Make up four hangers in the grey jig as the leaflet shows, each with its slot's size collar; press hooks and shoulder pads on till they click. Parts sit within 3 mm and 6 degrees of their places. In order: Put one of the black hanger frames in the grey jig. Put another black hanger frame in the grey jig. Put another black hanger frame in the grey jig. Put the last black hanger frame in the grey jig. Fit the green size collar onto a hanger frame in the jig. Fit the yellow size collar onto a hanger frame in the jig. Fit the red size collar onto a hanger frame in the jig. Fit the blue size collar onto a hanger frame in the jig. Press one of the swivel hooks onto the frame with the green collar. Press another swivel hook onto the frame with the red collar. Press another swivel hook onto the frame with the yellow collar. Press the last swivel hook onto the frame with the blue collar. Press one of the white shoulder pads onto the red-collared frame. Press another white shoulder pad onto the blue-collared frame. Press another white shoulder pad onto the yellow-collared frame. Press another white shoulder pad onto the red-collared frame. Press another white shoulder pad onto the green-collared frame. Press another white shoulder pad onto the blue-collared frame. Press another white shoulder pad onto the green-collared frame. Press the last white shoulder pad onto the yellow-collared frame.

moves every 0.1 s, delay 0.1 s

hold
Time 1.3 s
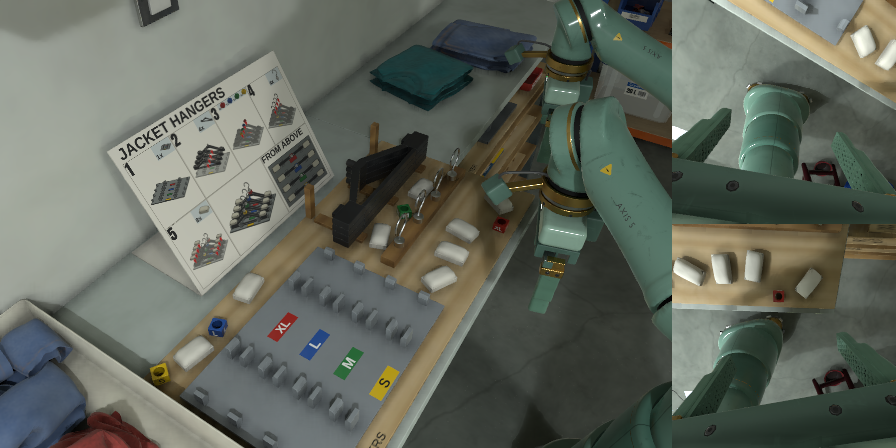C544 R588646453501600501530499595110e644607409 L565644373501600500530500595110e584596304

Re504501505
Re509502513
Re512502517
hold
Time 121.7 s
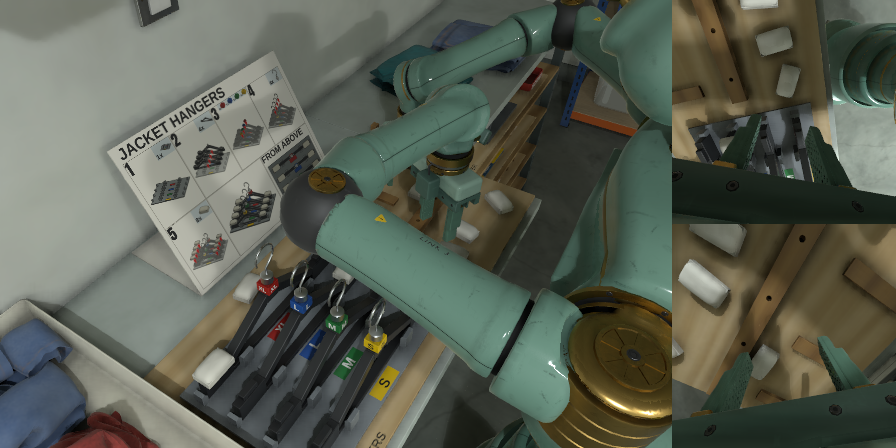C544 R534680469498600500404498474072e600609490 L540667418499600499551499414050e494603361

R515506523500468500500 L512551506
R515506523501469500500 L507541502
R513510520501472500500 L502528499
R511513516500476500500 L500517498
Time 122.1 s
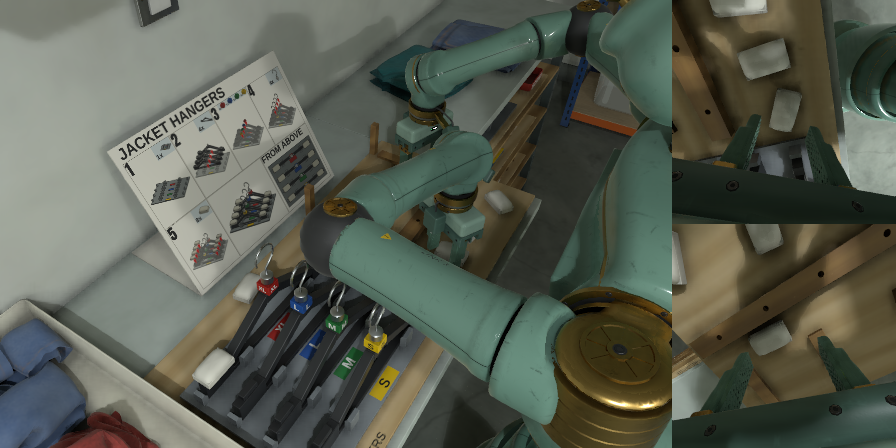C544 R540683479499600500426499433072e609613491 L544688420499600499550499413050e498619366

R507513510500485500500 L500508499
R504511504500493500500
R502506501
hold
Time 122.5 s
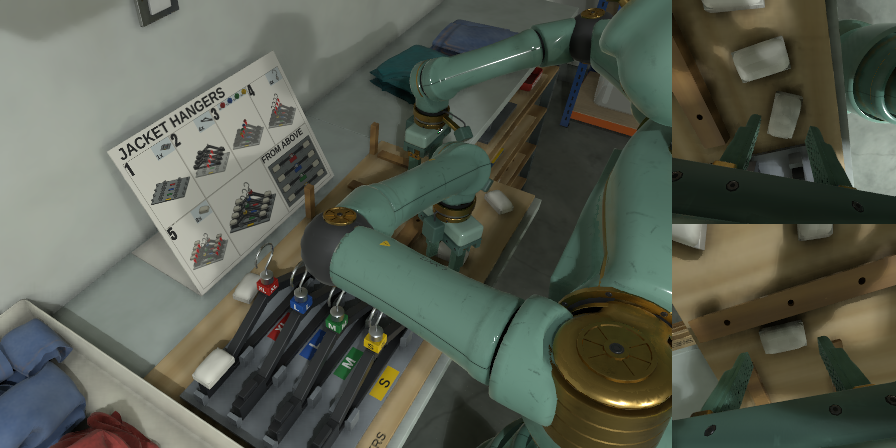C544 R543688483499600499441499420072e613617492 L544691420499600499550500413050e498622365

hold
R500507500 L500506499
R501514500 L500513498
R501518500 L499517498
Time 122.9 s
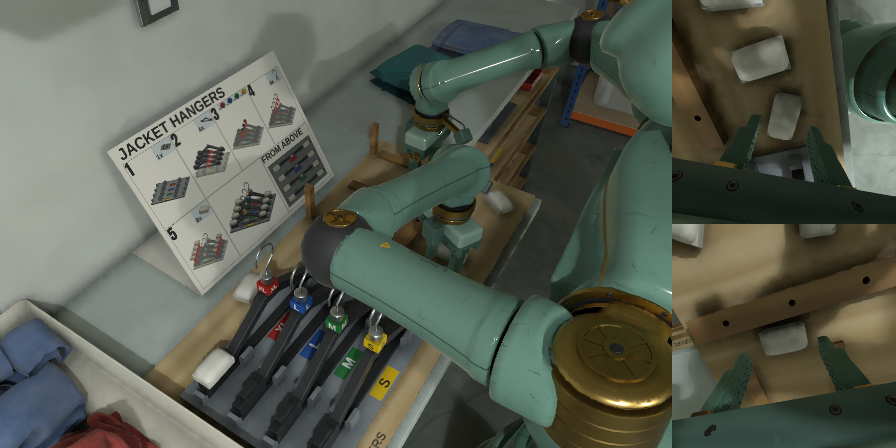C544 R543690483499600499440499420072e612617492 L544693419499600499550500413050e498623365

R501518501 L499517499e501517497
R501515500 L500515499e501515497
R500511500 L500510499
R500505500 L501505500
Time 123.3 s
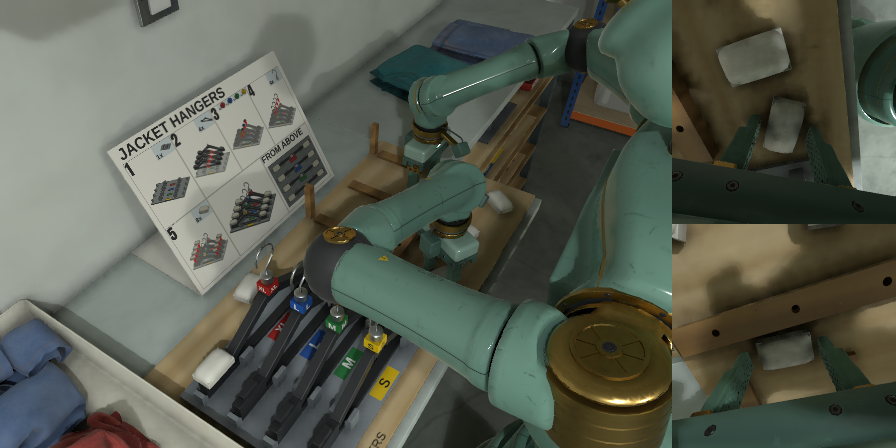C544 R543697483499600499440499420072e612621491 L543699419499600499550500413050e499629364

R500501500
hold
R500500500500500500460 L500499499500500500460
R500500500500500500460 L500499499500500500460
R501499499500500500460 L500500500500500500460
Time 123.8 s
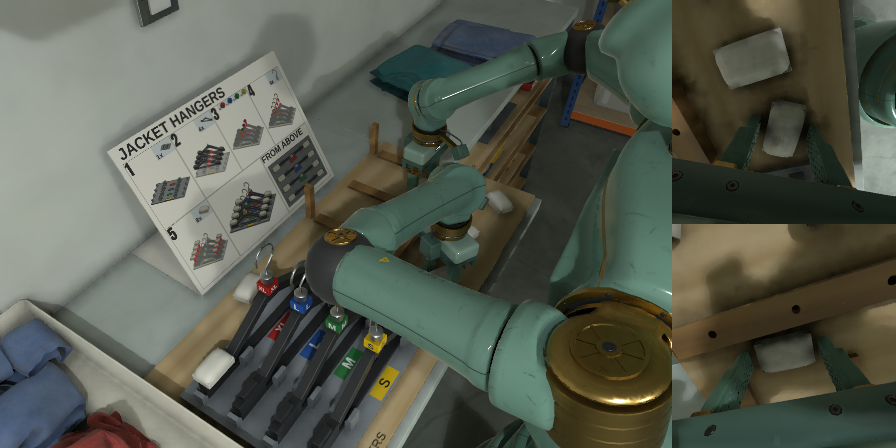C544 R543698483499600499440499420072e611622491 L543700419499600499550500413050e499630364

R501499500501500500490 L500500500500500499490
R500499500501500500490 L500500499500500500490
R500500499500500500490 L500500499500500500490
hold
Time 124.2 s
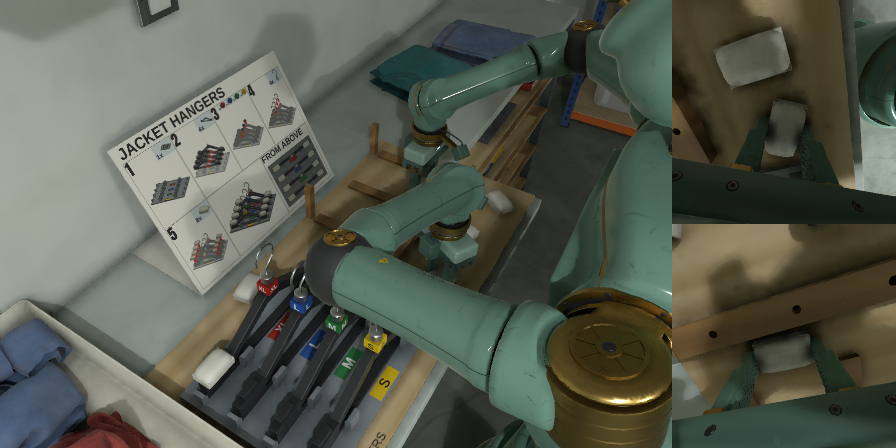C544 R543698483499600500440499420057e611622491 L543700419500600499550500413033e499630364

hold
hold
R500499500
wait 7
R499491498e500491501 L500492499
R496482495e497488501 L500481499
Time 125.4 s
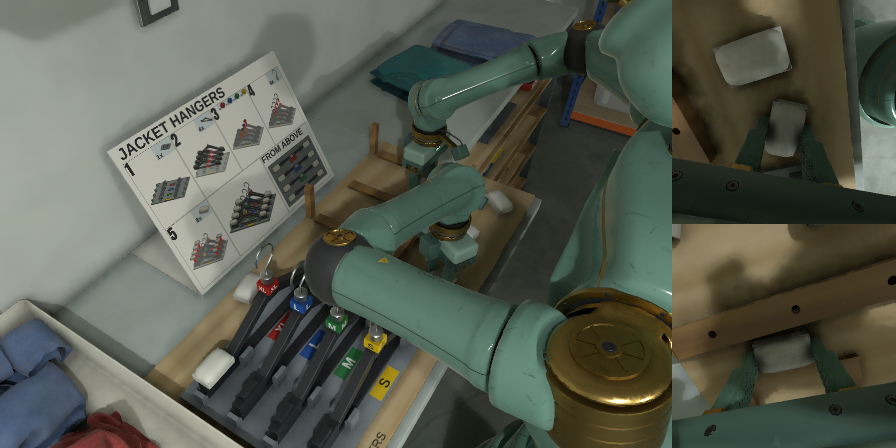C544 R543698483499600499440499420057e611622491 L543700419500600499550500413033e499630364

R485475483500499500500 L500463499
R473473470 L499448497
R462474461500499500500 L495440493500499500500
R457479456500498500500 L492437489500498500500
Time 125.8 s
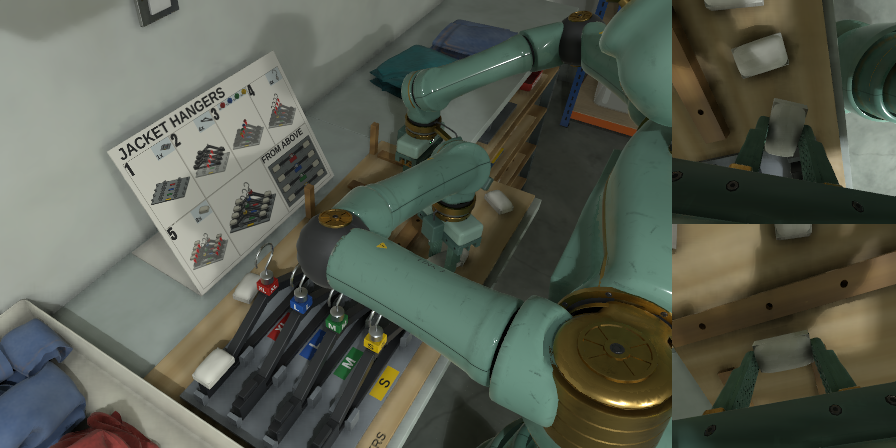C544 R537689476499600499441499419057e605617491 L543686419500600500550500413033e496619364

R457483453 L487437482499497500500
R457485451500498500500 L483440474499496500500
R456487450e449491472 L479449465499494500500
R454489450500499501500 L474459457499492500500
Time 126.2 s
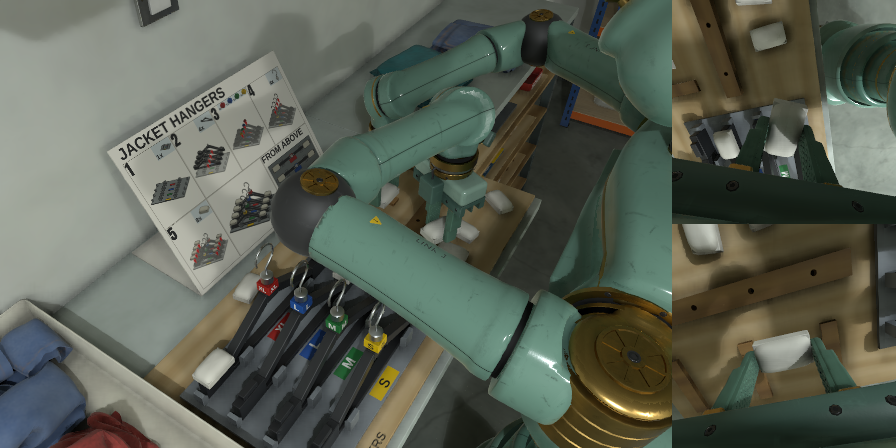C544 R518681457500600499443499418057e584614483 L538659411500600500554500416033e491599356

R456491453500499501500 L469472450499491500500e479482444
R459493458500498501500 L466482446499491500500
R467496466 L465488444499491500500
R475500473 L466491443499490500500
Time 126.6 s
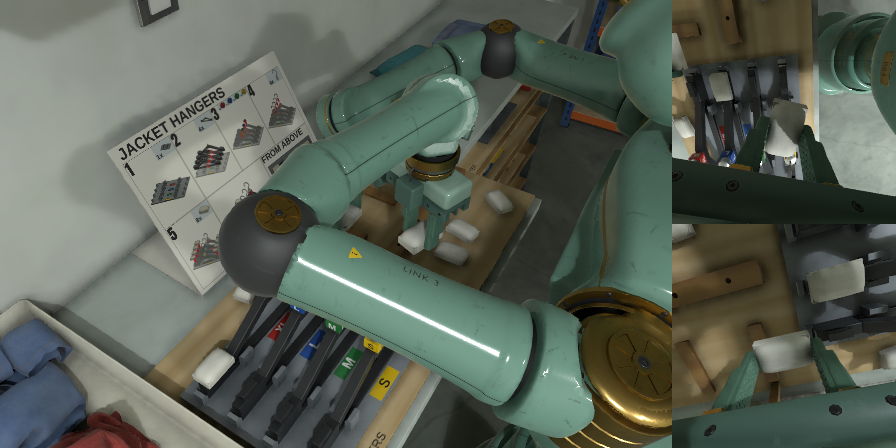C544 R502678439500600499444499417057e563612467 L527647394500600501562501422033e482590332

R480506479500499501500 L465491443498490500500
R484511483 L464492443498490500500
R490513489 L463496443499490500500
R496512495 L464502445499491500500
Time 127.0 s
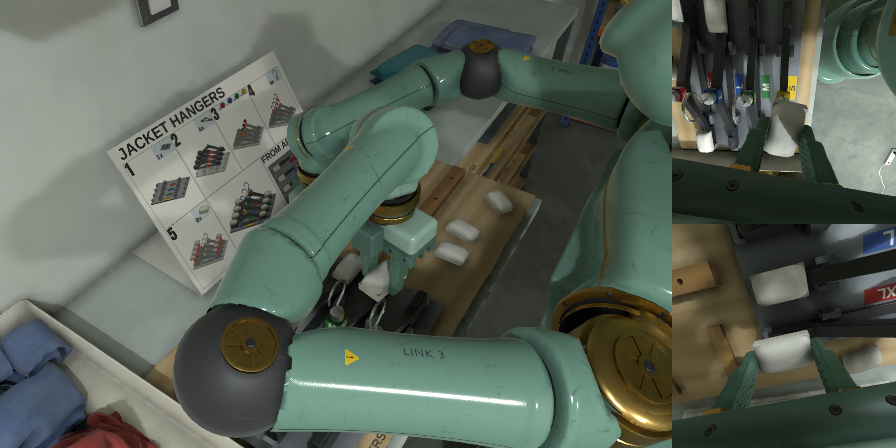C544 R490680427500600499446499416057e555614456 L510643367500600500574500433033e481590300

R499507499 L471514454499493500500
L478524465499494501500
L485526476499496501500
L490524484499497501500
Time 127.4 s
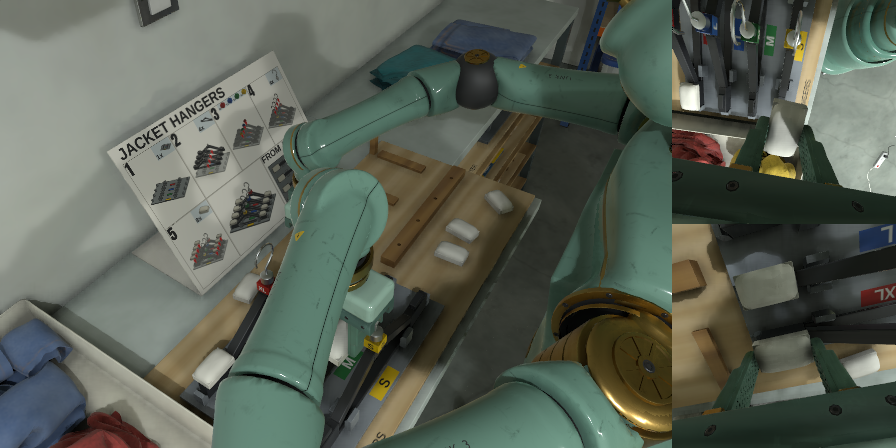C544 R489683425499600499446499416057e554617454 L497648347501600500581500442033e487599275

L493524489
L494524492500499500500
L495525493500499500500
L496525494500498500500
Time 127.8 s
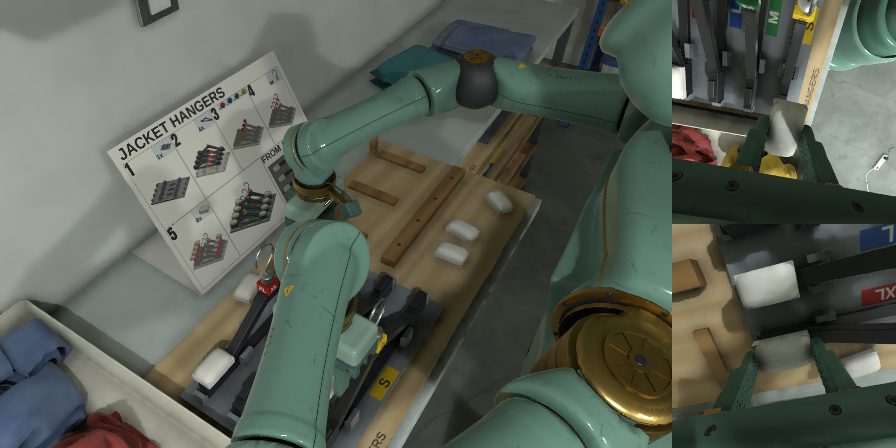C544 R489683425499600499446499416057e554617454 L493659342500600499583499444033e490605269

L497525495
L498526496
L499526498
L500526499
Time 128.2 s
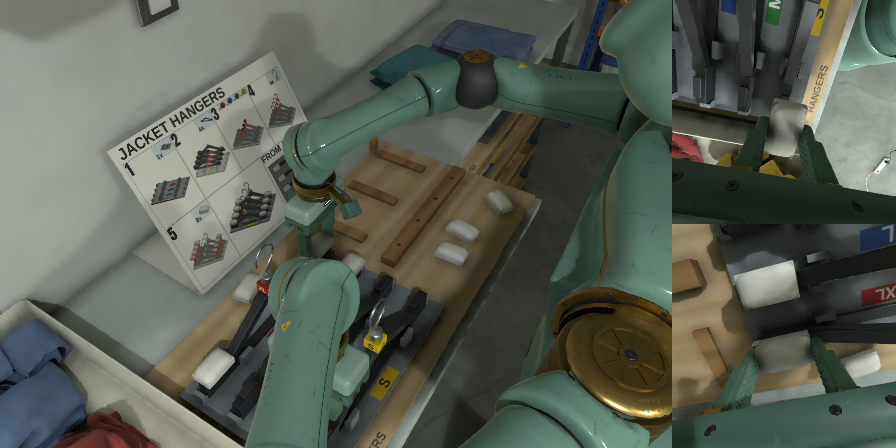C544 R489683425499600499446499416057e554617454 L492670339501600499584499446033e491610267

L501525499
L500523498
L500519498
L501514499
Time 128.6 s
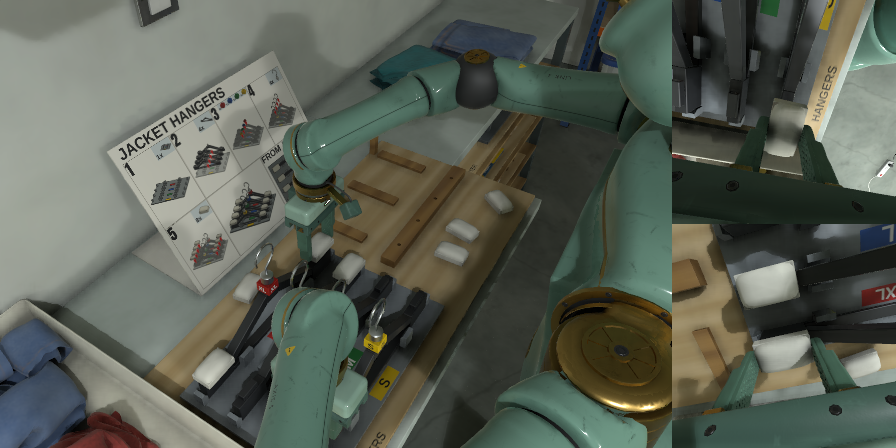C544 R489683425499600499446499416057e554617454 L491681339501600499584499445033e491614267

L501507500
hold
hold
hold
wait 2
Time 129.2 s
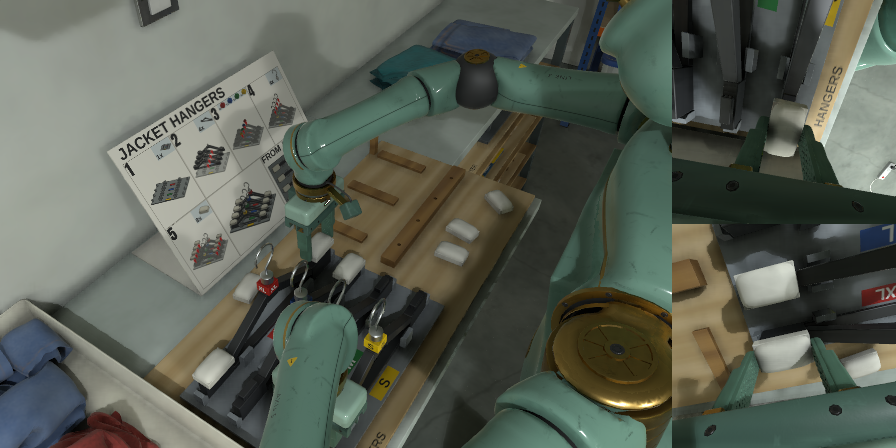C544 R489683425499600499446499416057e554617454 L491685339500600499584499446033e491616268

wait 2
R501500500 L500499501
R501501501499500500500 L500499501500499501500
R501504501 L500503500
R501507500 L501507500500500500500
R501509499 L501508500
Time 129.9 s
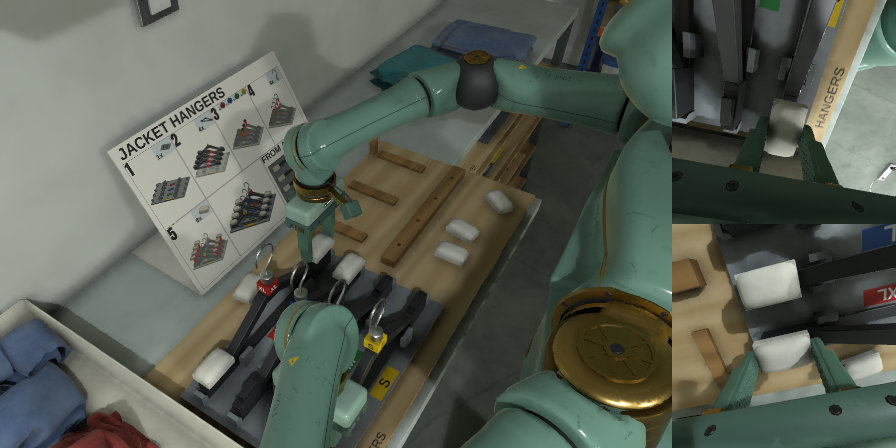C544 R489684426499600498446498416057e554617454 L491686339500600499584500446033e491616268

R501508499 L501508500
R500508500 L501510500
R500508500 L500508500
hold
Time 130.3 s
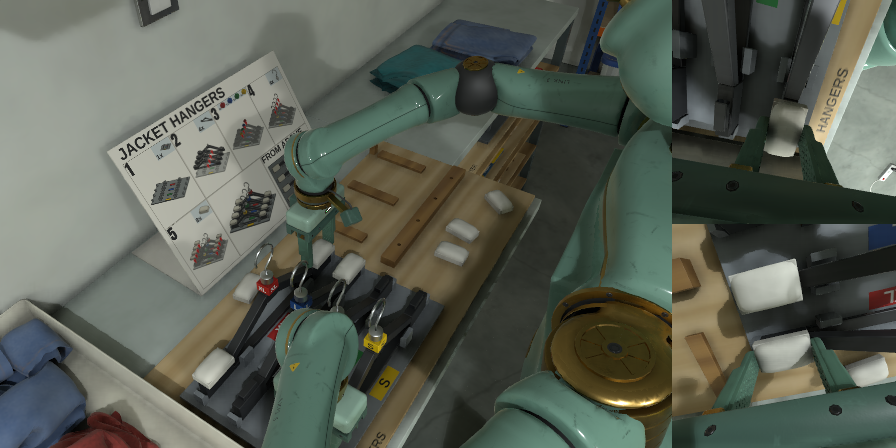C544 R489687425499600498446498416057e554620454 L491689339500600499584500446033e490617268

hold
hold
R500499500 L501498500
R499493500 L501491500
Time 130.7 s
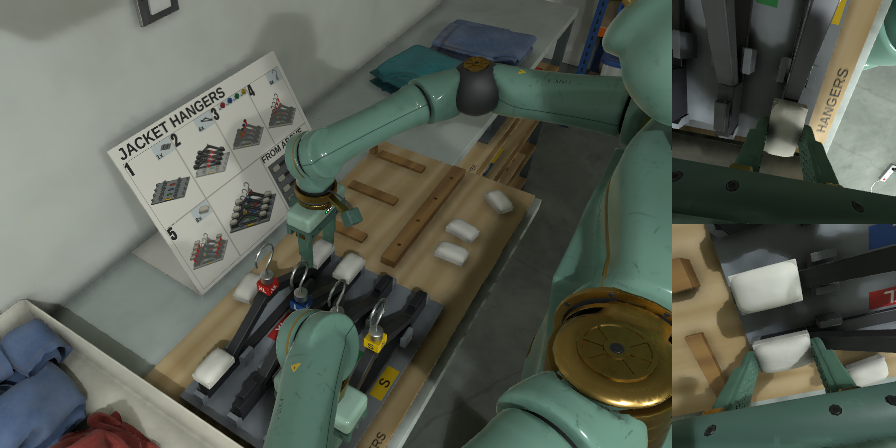C544 R489687425499600499446498416057e554620454 L491689339500600499584500446033e490617269

R500491500 L500490501
L501494500
hold
hold
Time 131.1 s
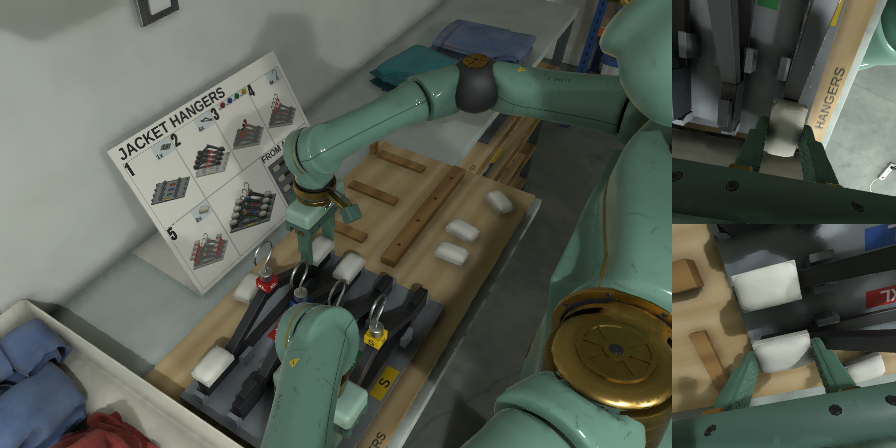C544 R489685425499600499446499416057e554619454 L491687339500600499584500446033e491616268

R500503500 L501505501
R501506500e499500499 L501509501
Re499499500 L501506501
R500501500500500500514 L501502501500500500515
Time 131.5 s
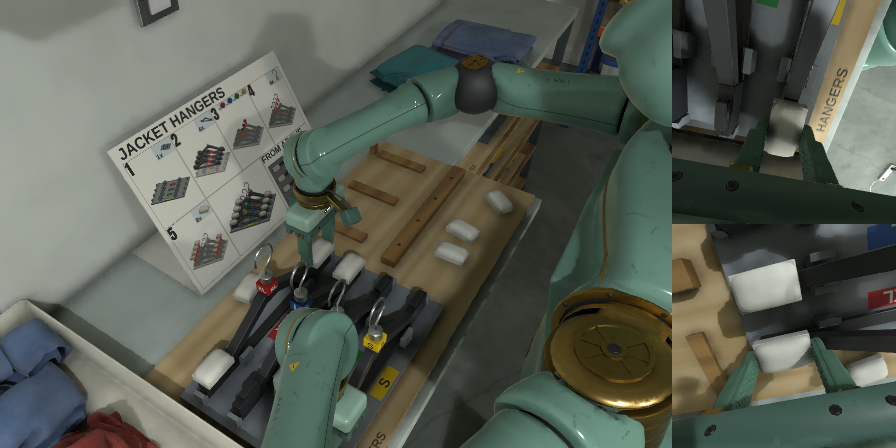C544 R489687425499600499446499416057e554619454 L491689339500600499584500446033e490617269

R500500500500500500509
hold
hold
R501498500 L501498499
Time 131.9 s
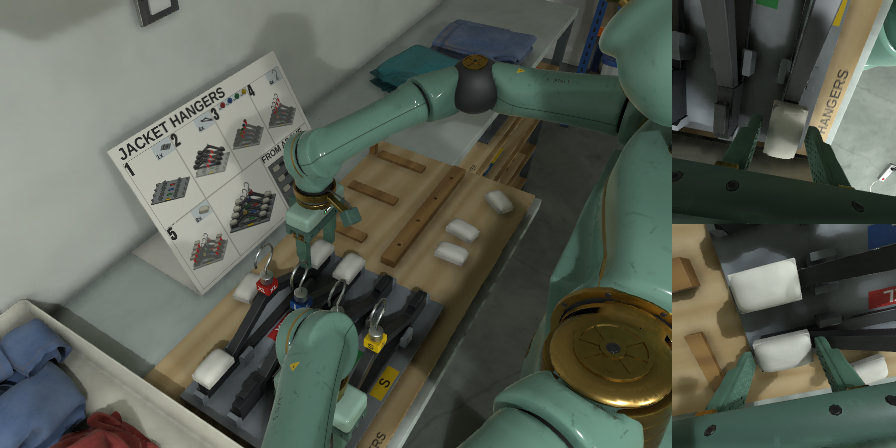C544 R489687425499600499446498416066e554619454 L491690339500600499584500446048e490617269

R502492500 L500490499
R505484501 L500480500
R519480506500501500500 L500463501
R535481512500503500484 L498447504
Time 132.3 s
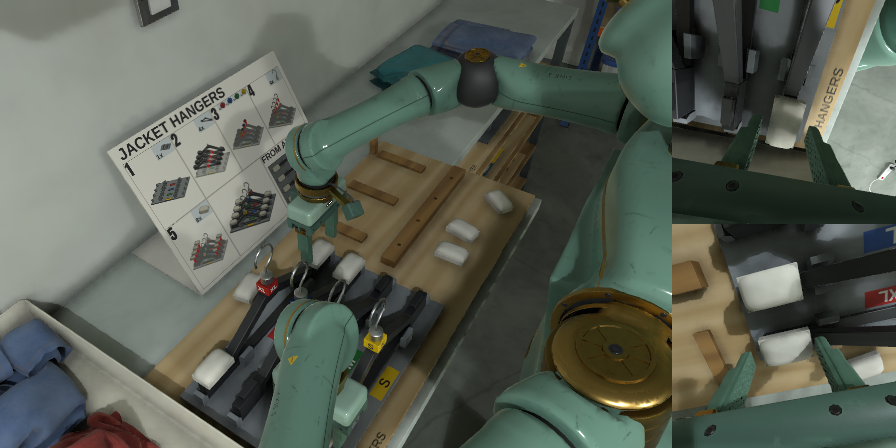C544 R490683426499600499446498416066e554617455 L491683339500600499584500446048e491616268

R550486518500504500500 L492441511500499500500
R559493522500504499500 L484444519500498500505e489475519
R564500523500504499500 L475458529499498500500
R566505523500504499500 L467473537499497500497
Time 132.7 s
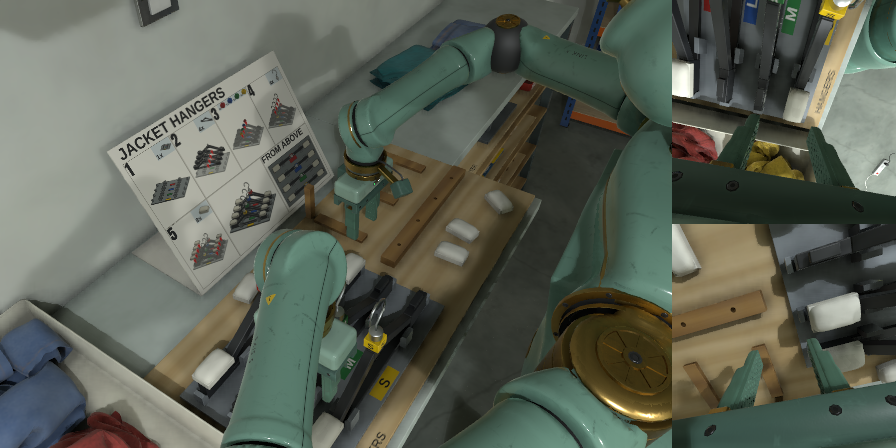C544 R512678434498600499441498419050e568610472 L486660345499600500585500448053e489607271

R568507523500505499500 L463483546500496500500
R568507521500505498500e557497528 L461487553500496500500
R565508521500504498500 L464488557500496500500
R560511520500504499500 L468488559500496501500
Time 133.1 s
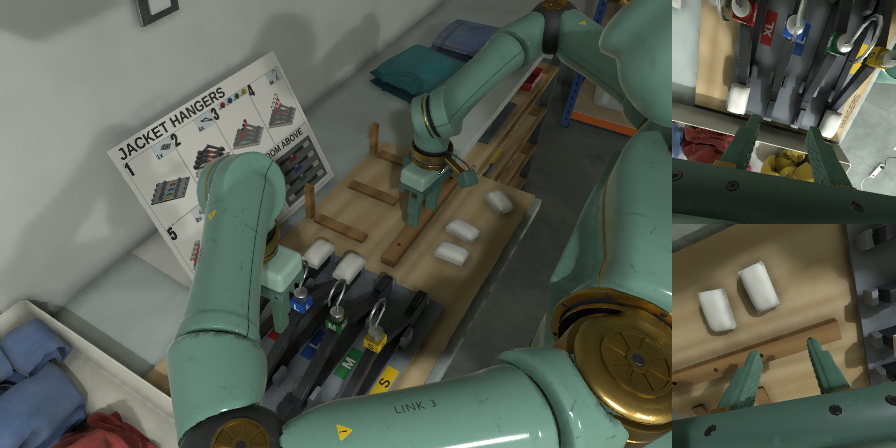C544 R537680442498600500437498423050e592609487 L472653362501600499588499452050e480601291

R550515516500503499500 L474489561501496501500
R537517512500502499500 L480490562501496501500
R521516508 L485491559501496501500
R509512504500501499500 L489493553501496502500
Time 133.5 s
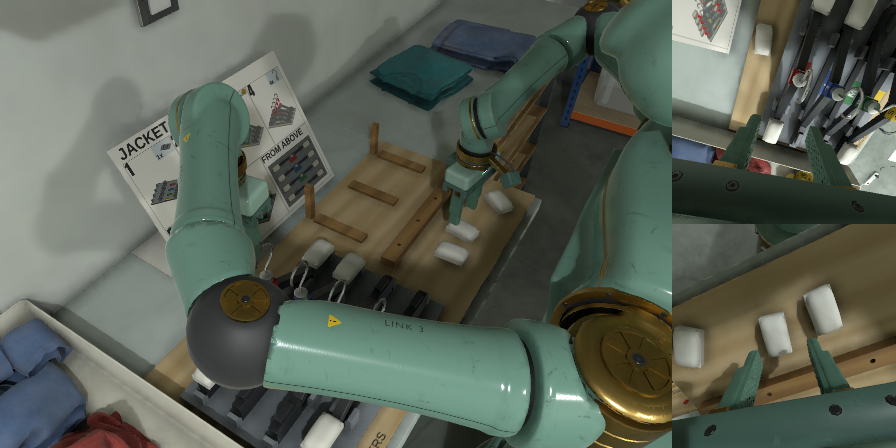C544 R559687450498600499433498426050e613613492 L460648391502600499591498458050e478598318

R503507501 L493505544501497502500
L496521536501498501500
L496542528501498501500
L496559521
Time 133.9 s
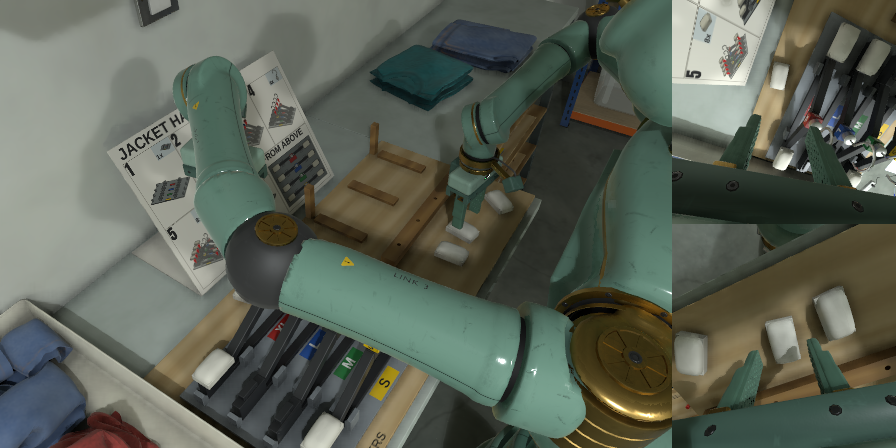C544 R560690451499600500433499426050e616615492 L457651408501600499592498461050e482600340

L496565514
L497563508
L499555503e505527508
L501544500
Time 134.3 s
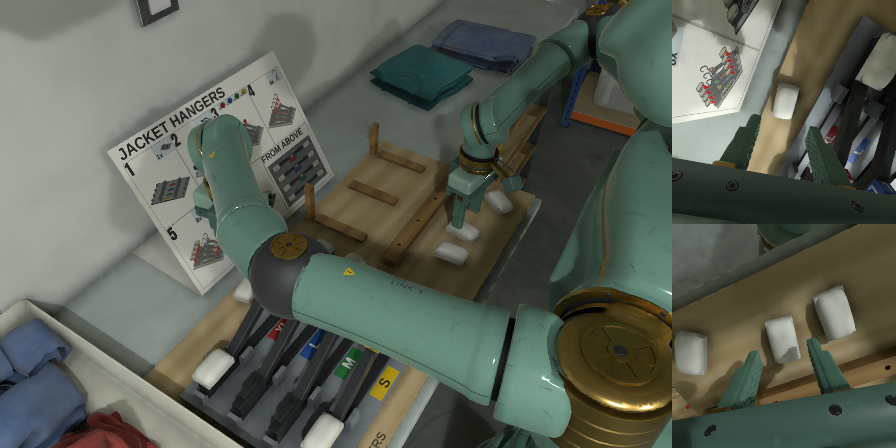C544 R560690451499600500433499426050e615615492 L456679415501600499593498462050e486616349

L501530499
L501519499
L500508500
L500502500
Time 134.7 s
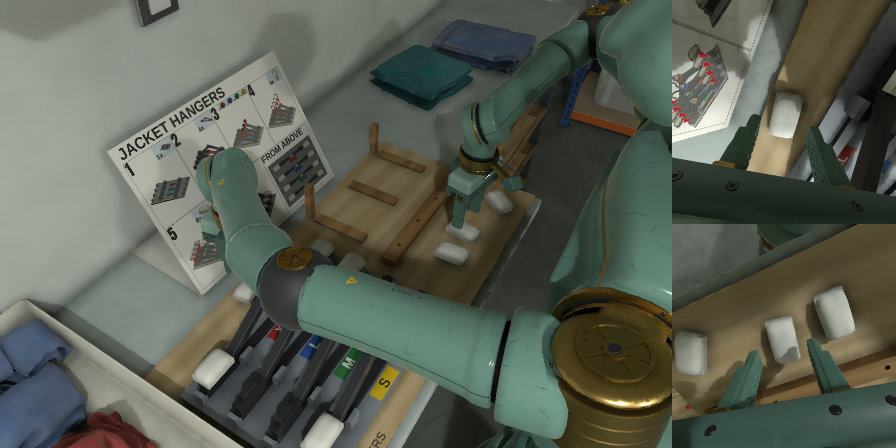C544 R560690451499600500433499426050e615615492 L456691415501600499593499462050e487622350

hold
hold
R500506500 L501506498499499500500
R500512501 L502512498
R500516502 L503516499
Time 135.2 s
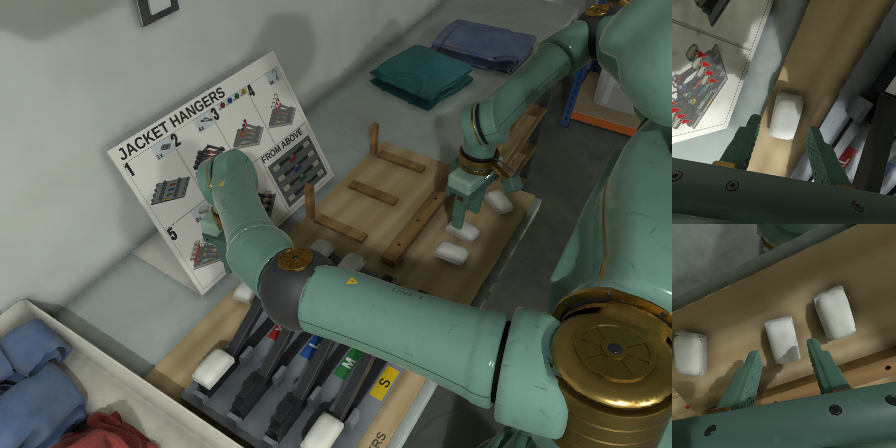C544 R560691451499600500433499426050e615615492 L456692414500600499593499463050e487623350

R499517502 L501517499
R500514501 L500514499
R501510500 L501510499
R501505500
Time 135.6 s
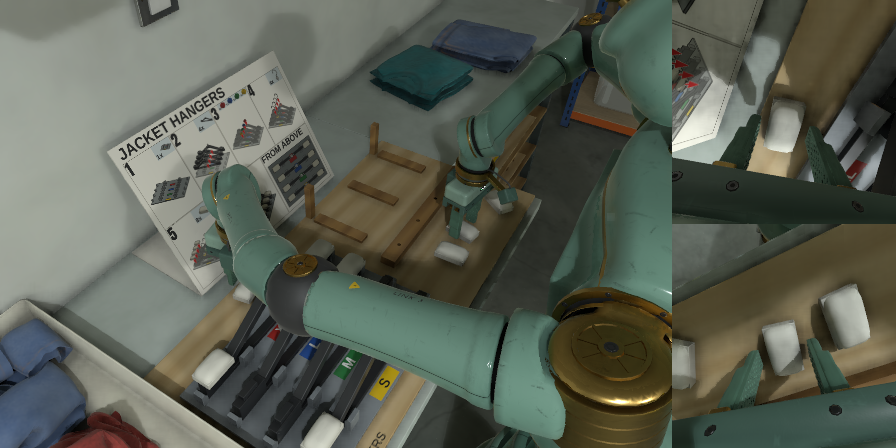C544 R560697451499600499433499426050e614619492 L457698414500600499593499463050e489627352

L500501500
hold
R500500500500500500460 L501500500500500500460
R500500500500500500460 L501499499500500500460
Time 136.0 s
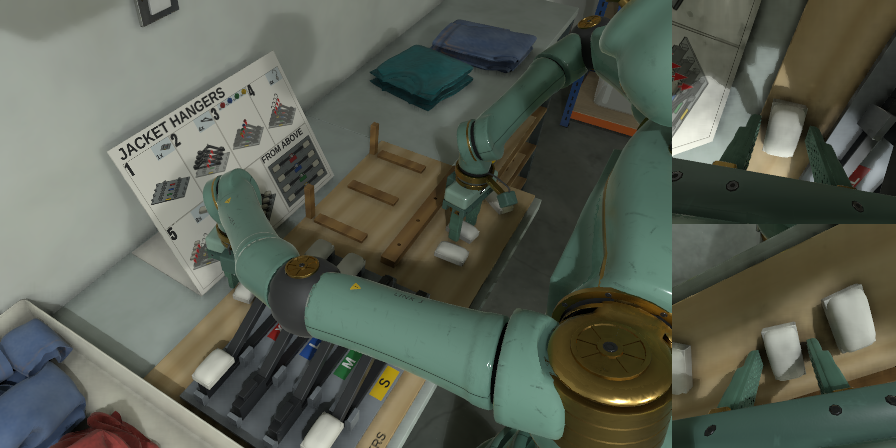C544 R560699451499600500433499426050e615620492 L457700414500600499593499463050e489628352

R501499500500500500467 L500499499500500500460
L500499500500500500490
L501499500500500500490
R500500499 L501499500500500500490
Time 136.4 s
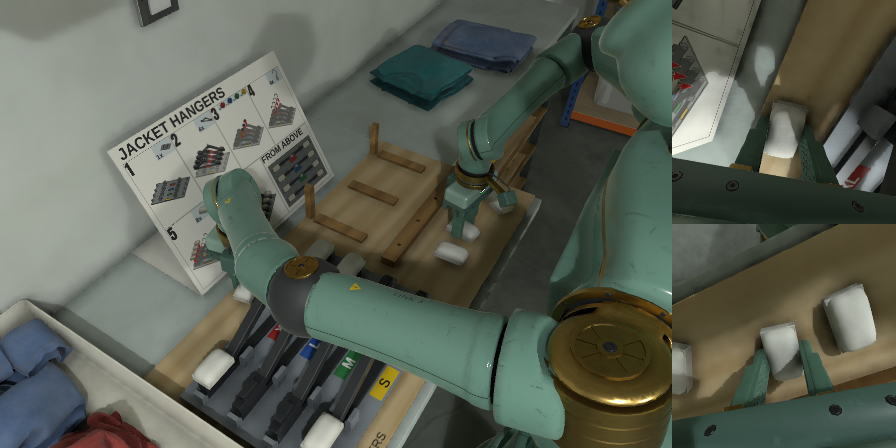C544 R560699452499600499433499426033e615620492 L457700414500600499593499463033e489628352

hold
hold
hold
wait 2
R500492499500501500500 L500491499
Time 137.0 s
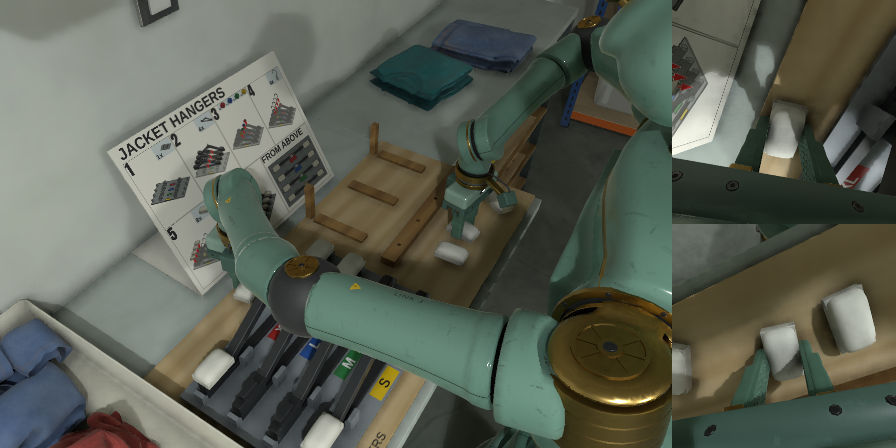C544 R560699451499600499433499426033e615620492 L457700414500600499593499463033e489628352

R497485496500503500500 L500481498
R489479488500511500500 L496469493500501500500
R480476478500520500500 L491463485
R471477471500526500500 L482468473500502500500
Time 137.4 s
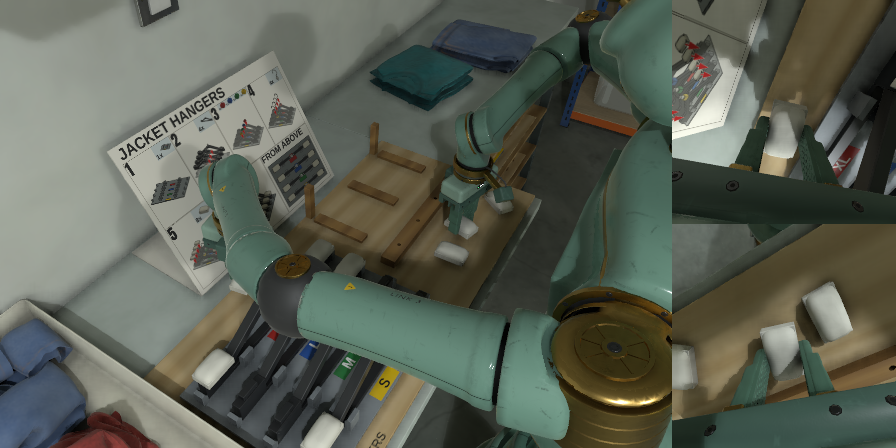C544 R557692448499600500424499435033e612617492 L456691412500600499593500462033e487624349

R467481466500529500500 L474479460500503500500e484486464
R465485465500531500500 L474487449500504499500e484490455
R466487466499532500500 L479490443500505499500e486493447
R466487467499532500500e455483477 L492492440500506500500e489494440
